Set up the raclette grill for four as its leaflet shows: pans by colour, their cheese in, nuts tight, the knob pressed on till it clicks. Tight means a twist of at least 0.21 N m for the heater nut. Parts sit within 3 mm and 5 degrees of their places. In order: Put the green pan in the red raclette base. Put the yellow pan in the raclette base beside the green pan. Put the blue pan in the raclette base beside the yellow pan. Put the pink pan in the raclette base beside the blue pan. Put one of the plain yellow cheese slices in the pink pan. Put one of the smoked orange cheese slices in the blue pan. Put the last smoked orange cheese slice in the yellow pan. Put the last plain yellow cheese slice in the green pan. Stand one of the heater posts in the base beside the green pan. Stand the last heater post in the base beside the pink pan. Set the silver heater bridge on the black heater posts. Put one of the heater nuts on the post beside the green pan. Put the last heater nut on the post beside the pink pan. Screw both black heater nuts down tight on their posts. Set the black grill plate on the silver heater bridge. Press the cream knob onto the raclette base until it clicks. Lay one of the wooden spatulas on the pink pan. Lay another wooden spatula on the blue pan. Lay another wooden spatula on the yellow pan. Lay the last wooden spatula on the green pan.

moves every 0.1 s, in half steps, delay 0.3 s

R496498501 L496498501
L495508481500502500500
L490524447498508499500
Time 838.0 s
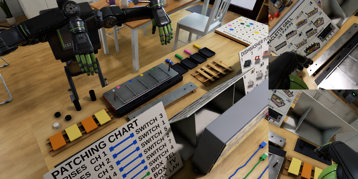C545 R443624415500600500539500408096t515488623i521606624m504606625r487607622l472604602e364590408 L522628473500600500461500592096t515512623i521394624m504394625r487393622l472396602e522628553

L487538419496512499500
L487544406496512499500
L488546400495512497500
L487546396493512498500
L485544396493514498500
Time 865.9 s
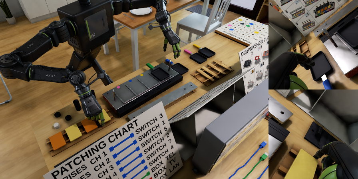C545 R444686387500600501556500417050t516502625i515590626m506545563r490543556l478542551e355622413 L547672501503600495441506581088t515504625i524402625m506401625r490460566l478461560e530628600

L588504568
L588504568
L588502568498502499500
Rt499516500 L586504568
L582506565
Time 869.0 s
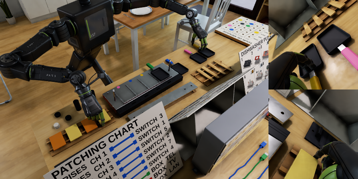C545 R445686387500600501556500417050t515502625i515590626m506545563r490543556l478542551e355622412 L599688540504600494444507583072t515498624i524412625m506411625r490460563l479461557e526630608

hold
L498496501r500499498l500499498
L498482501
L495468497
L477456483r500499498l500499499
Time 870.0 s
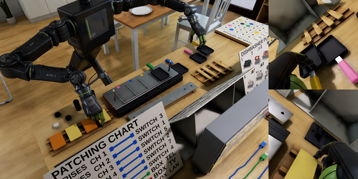C545 R445686387500600500556500417050t515502625i515590626m506545563r490543556l478542551e355622412 L592679535504600494444507583071t515498624i524412625m506412625r490459556l479459552e525627611

L423462444499500502500
L422464442
L421464444499500502500e510490485
L420464447499498502500e512488482
L419462445
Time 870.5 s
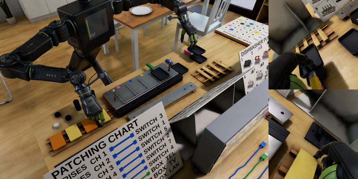C545 R445686387500600501556500417050t515502625i515590626m506545563r490543556l478542551e355622412 L572669520502600493443507582071t515498624i524412625m506412625r490457556l478458551e524625612

L419464443499500502500
L422462440
Rt501515500i500484500 L422464442499498502500
L426466447
L431470452499500502500
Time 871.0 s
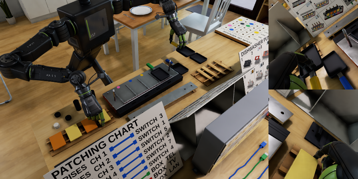C545 R445686387500600501556500417050t515502625i515590626m506545563r490543556l478542551e355622412 L551660505501600492442507581071t515498624i524412625m506412625r490457556l478458551e528623606

L426474447e522486434
L416478442498500501500e520484418
L414486440496498501500e516488413
L417500444e510492414
L424522448499500502500
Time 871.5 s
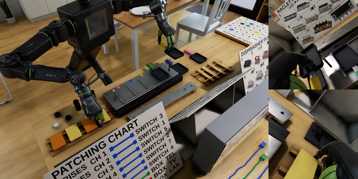C545 R444686387500600501556500417050t516502625i514590626m506545563r490543556l478542551e355621412 L531653489499600491441506581071t515498624i524412625m506412625r490457556l478458551e534621590

L429544451
L433550452499500502500
L436550453
L436550453498498501500
L441552456498498501500e482528424
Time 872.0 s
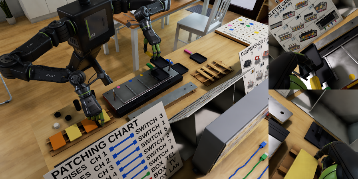C545 R444686387500600501556500417050t516502625i514590626m506545563r490543556l478542551e355622412 L510658474498600490441506580071t515498624i524412625m506412625r490457556l478458551e536621567

Rt499516500i502484500 L461546471
L483534490498500501500
L496516501
hold
hold
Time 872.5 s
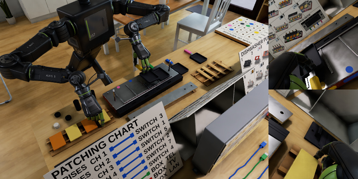C545 R444686386500600501556500417050t515502625i515590626m506545563r490543556l478542551e355622412 L496672463497599490440506580071t515498624i524412625m506412625r490457556l478458551e533629547

hold
L499508502
L499516502499498498500
L499518504499496498500
Rt502516500 L502514508
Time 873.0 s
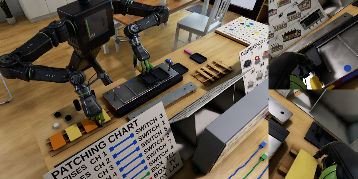C545 R444686387500600501556500417050t514502625i515590626m506545563r490543556l478542551e355622412 L496673463497599489440507579071t515498624i524412625m506412625r490457556l478458551e533631547

L502510508503498495500
L503504505506500492500
L501502502506500490500
L498502501506500490500
hold
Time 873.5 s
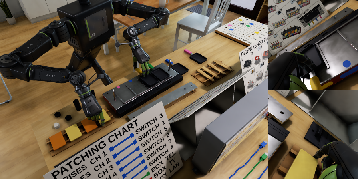C545 R444686387500600501556500417050t515502625i515590626m506545563r490543556l478542551e355622412 L496678464500600491438507578071t515498624i524412625m506412625r490457556l478458551e532633547

L499498502501500498500
L499498504
hold
hold
hold
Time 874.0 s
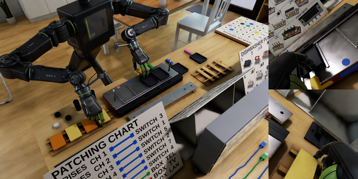C545 R444686387500600501556500417050t516502625i515590626m506545563r490543556l478542551e355622412 L496679463505600495439507579071t515498624i524412625m506412625r490457556l478458551e531632543

L501498504
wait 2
L501500504t501490500i500505500m500505499
Lt501500500i499500500m500501500
L499498504t500502500i500498500m500498500
Lt500504500i500496500m500496500
Lt499507500i500490500m500490500r500501502l500501501
Lr500503503l501503503
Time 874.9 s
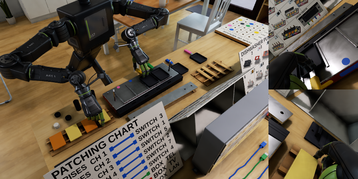C545 R444686387500600501556500417050t516502625i515590626m506545563r490543556l478542551e355622412 L497679464505600495439507579073t516499624i524412625m506411625r490457556l478458551e531632543

Lt500502500i500495500m500495500r500502506l500501504
Lr500501504l500501503
Ll500499504
L501496504t500499500r500500502l501501504
L501484502r500500502l501501504
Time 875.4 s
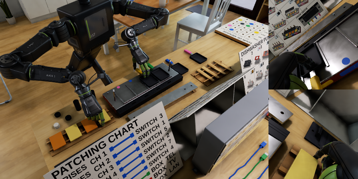C545 R444686387500600501556500417050t516502625i515590626m506545563r490543556l478542551e355622412 L496679464505600495439507579090t515506624i524401625m507401625r490460559l478460554e531632543

L500466500r500500502e500474494
L508460508r500500502
L527460524r500500502
L555474543r500500502
L576490559
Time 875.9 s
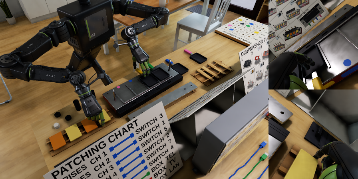C545 R444686387500600501556500417050t516502625i515590626m506545563r490543556l478542551e355622412 L497676464505600495439507579088t515505624i524401625m507401625r490460563l479461559e531630543

L588500566
L590506567501502502500e510494617
Re502500499 L590508565
L590510565
L590512567
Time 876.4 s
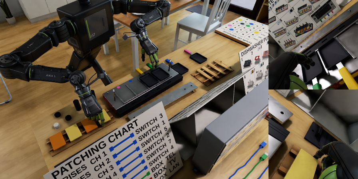C545 R444686387500600501556500417050t516502625i515590626m506545563r490543556l478542551e355622412 L512671475505600495439507579088t515505624i524401625m507401625r490460566l479461559e536627563

L590518567500502500500
L579514558
L557508543
L531504525
L513500511
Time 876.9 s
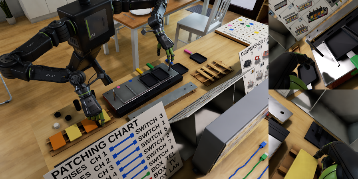C545 R444686387500600501556500417050t516502625i515590626m506545563r490543556l478542551e355622412 L537674492504600495440506580088t515505624i524401625m507401625r490460566l479461559e533626591

hold
Rt500516500
hold
hold
hold
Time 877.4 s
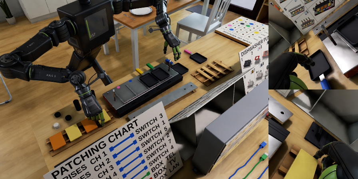C545 R444686387500600501556500417050t516502625i515590626m506545563r490543556l478542551e355622412 L545676498504600495440507580088t515505624i524401625m507401625r490460566l479461559e531626598

L498498499
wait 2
L499498502
hold
L499502502
L500526500498500501500
L500552500
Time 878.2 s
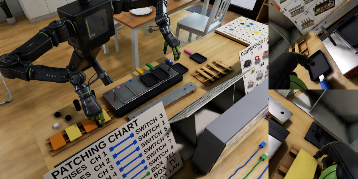C545 R444686387500600501556500417050t516502625i515590626m506545563r490543556l478542551e355622412 L545676498504600495440507580088t515505624i524401625m507401625r490460566l479461559e531626597

L498556501
L498540499
L498522499
hold
hold
